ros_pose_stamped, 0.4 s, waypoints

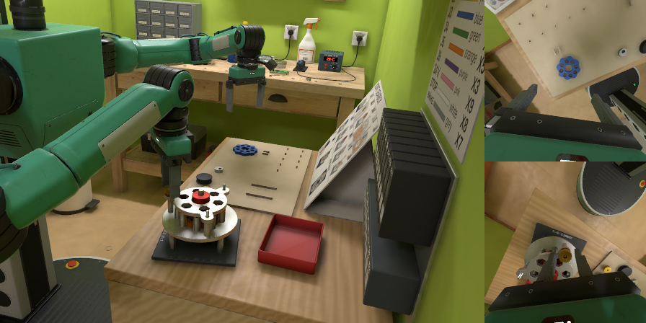R 491 -199 118, 0 2 -100, -65 76 2, 37. L 534 321 156, 0 0 -100, -64 -77 0, 110. Camera 766 -878 503, -17 90 -41, 98 21 6
right_pose: {position: {x: 0.4910, y: -0.1995, z: 0.1183}, orientation: {x: -0.346, y: 0.938, z: 0.009, w: 0.001}}
right_gripper: {position: 0.0374}
left_pose: {position: {x: 0.5344, y: 0.3215, z: 0.1558}, orientation: {x: 0.940, y: -0.341, z: -0.002, w: 0.001}}
left_gripper: {position: 0.1100}

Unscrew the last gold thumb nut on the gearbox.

right_pose: {position: {x: 0.4903, y: -0.2000, z: 0.1189}, orientation: {x: -0.348, y: 0.937, z: 0.009, w: 0.001}}
right_gripper: {position: 0.0334}
left_pose: {position: {x: 0.5344, y: 0.3214, z: 0.1560}, orientation: {x: 0.940, y: -0.341, z: -0.002, w: 0.001}}
